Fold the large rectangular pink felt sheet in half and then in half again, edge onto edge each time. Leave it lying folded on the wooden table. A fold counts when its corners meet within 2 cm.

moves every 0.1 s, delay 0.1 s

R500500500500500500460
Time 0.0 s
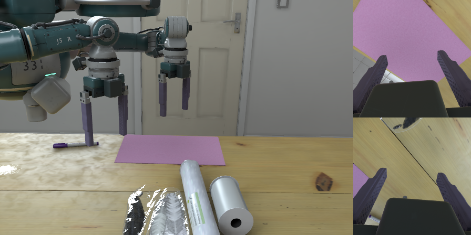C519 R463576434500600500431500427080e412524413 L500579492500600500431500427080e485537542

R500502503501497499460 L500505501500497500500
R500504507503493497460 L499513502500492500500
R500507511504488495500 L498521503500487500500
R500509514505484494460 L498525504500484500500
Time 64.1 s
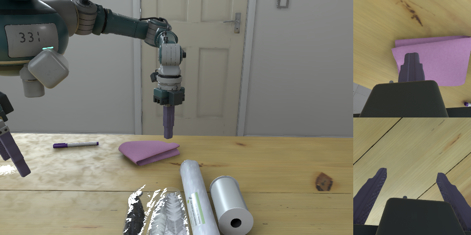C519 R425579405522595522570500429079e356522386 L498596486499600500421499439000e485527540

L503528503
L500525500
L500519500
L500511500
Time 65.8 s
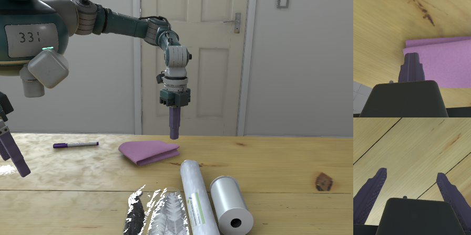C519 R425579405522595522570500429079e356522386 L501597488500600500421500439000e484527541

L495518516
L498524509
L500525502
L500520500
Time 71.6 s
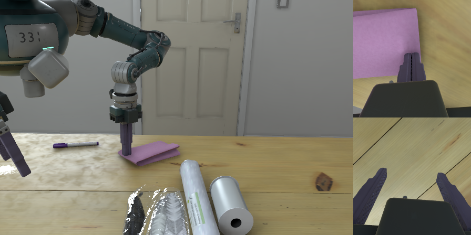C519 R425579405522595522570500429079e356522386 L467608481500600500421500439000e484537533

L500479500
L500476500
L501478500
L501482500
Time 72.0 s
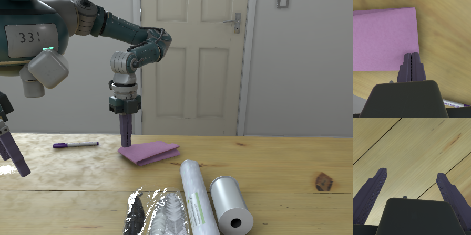C519 R425579405522595522570500429079e356522386 L467600481500600499421500439000e485534533

L500489500
hold
hold
hold
L512503496500500500518
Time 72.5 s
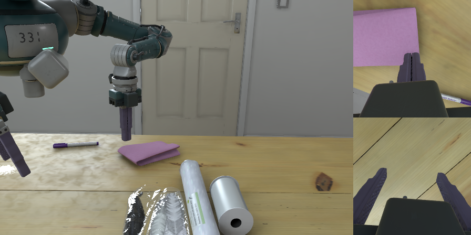C519 R425579405522595522570500429079e356522386 L467596481500600500421500439000e485533534

L524506492
L534508489
L534508490
L531507491
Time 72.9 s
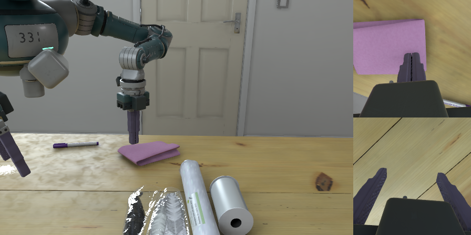C519 R425579405522595522570500429079e356522386 L474598479499600500421500439004e486532533

L524507493
L515512494
L507517496
L502520498
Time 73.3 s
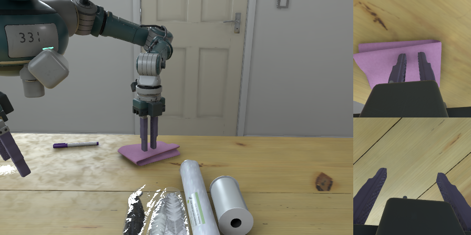C519 R425579405522595522570500429079e356522386 L484602476499600500421499439018e486533531

L501518498
L501513499
L501508500
hold
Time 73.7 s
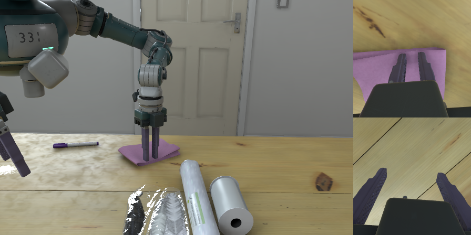C519 R425579405522595522570500429079e356522386 L484608475500600500421500439018e485536529

L500501500
L500490501
L502479504
L512477513
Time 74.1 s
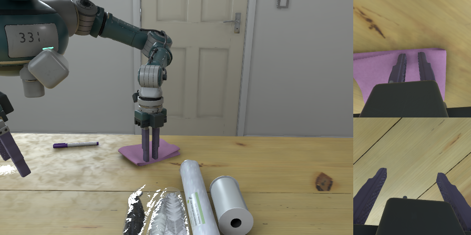C519 R425579405522595522570500429079e356522386 L485608475500600500421500439018e485536529

L522484522
L527492527
L527497526
L523499521
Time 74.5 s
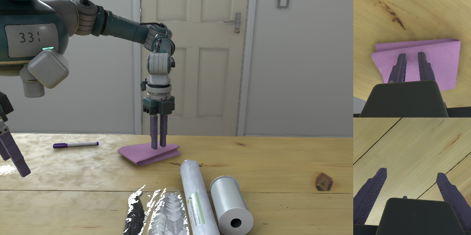C519 R425579405522595522570500429079e356522386 L491601482500600500421500439018e485531536

L518501517
L512507510
L507514505e500501499
L504516499e502503493
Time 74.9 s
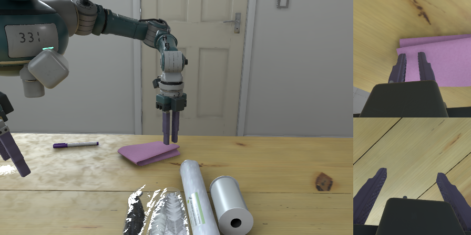C519 R425579405522595522570500429079e356522386 L499602488500600499421499439018e484529541

L504514494
L504511493
L503509496
L502507498
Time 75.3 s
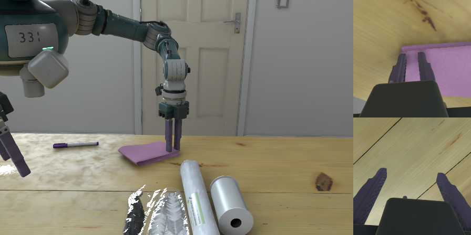C519 R425579405522595522570500429079e356522386 L500607487500600500421499439018e485530538

L501505499
hold
L499500500
L499489500
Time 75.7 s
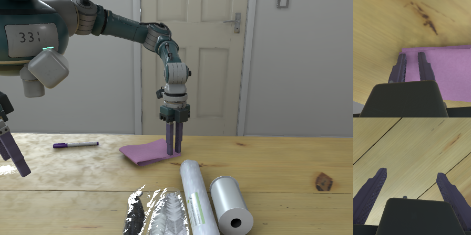C519 R425579405522595522570500429079e356522386 L501609487500600500421500439018e485531537

L500477500
L500470500
L500472500
L500482500
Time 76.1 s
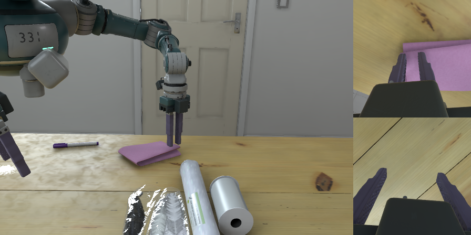C519 R425579405522595522570500429079e356522386 L501600487500600499421500439018e485528539

hold
hold
hold
L498512500
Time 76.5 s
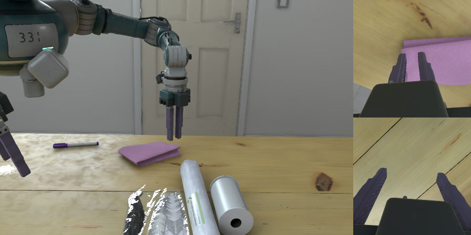C519 R425579405522595522570500429079e356522386 L501597487500600500421500439018e485527539

L497523500
L497528500
L499525500
L500518500
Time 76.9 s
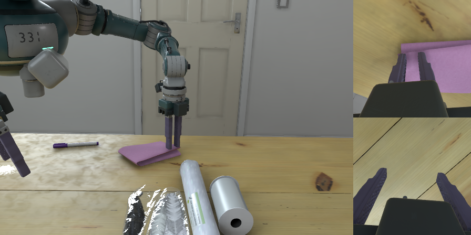C519 R425579405522595522570500429079e356522386 L500605487500600500421500439018e485529538

L500512500
L500507500
L500505500
L500505500
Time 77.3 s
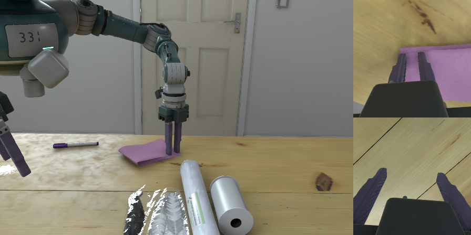C519 R425579405522595522570500429079e356522386 L500609487500600500421499439018e484531537

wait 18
L499502500
L499497500
L499488500
L500479500
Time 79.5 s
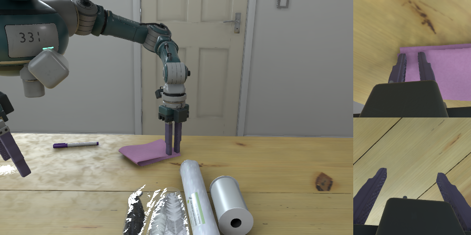C519 R425579405522595522570500429079e356522386 L500608487500600500421500439018e484531537

L501474500
L501476500
L500485500
hold
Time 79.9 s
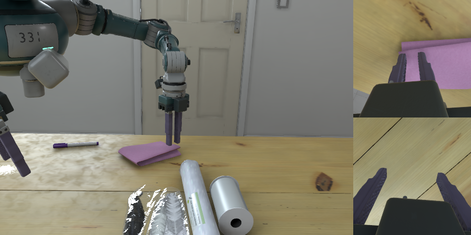C519 R425578405522595522570500429079e356522386 L500600487500600499421500439018e485528539

hold
L500500500
hold
L496493503500500500540
L491482508500500500540
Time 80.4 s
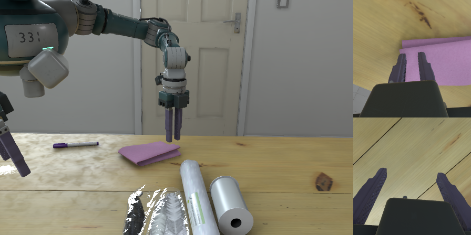C519 R425579405522595522570500429079e356522386 L500598487500600500421500439018e485528539

L486471514500500500540
L484466516500500500540
L484468515501500500540
L486473513501500500540
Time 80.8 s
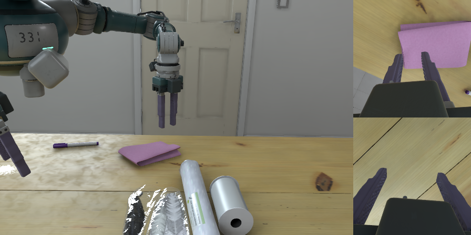C519 R425579405522595522570500429079e356522386 L495587492501600499421500439033e483523545

L490482509500500501540
L495491505500500501533
hold
hold
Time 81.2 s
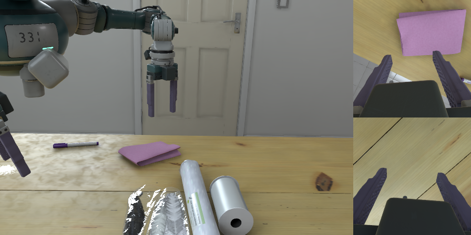C519 R425579405522595522570500429079e356522386 L491581495500600500421500439069e481519550

hold
L500500500
hold
hold
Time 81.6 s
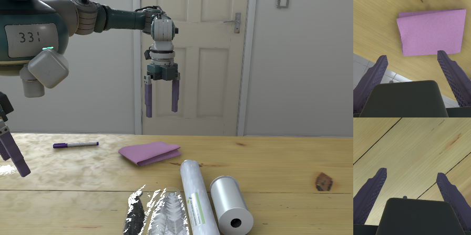C519 R425579405522595522570500429079e356522386 L491581495500600500421500439080e481519550

hold
hold
hold
hold
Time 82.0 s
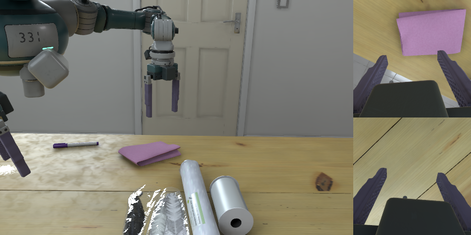C519 R425579405522595522570500429079e356522386 L491581495500600500421500439080e481519549

done
